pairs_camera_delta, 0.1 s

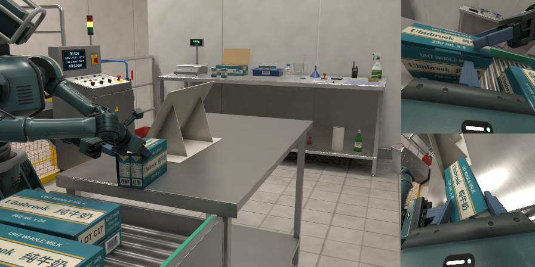R -197 50 1339, 25 33 91, 86 35 -37, 73. L -263 69 1388, 88 35 -31, -40 20 -89, 0. Base. Camera 471, 0 -97 -23

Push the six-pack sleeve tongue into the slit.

R: position x=+0 y=+1 z=+1 rotation rx=-0.1 ry=-0.1 rz=+0.2 grip=-1 | L: position x=+3 y=+1 z=+0 rotation rx=+0.1 ry=-0.1 rz=+0.0 grip=+1 | base forward=+0 left=+0 turn_left=+0.0
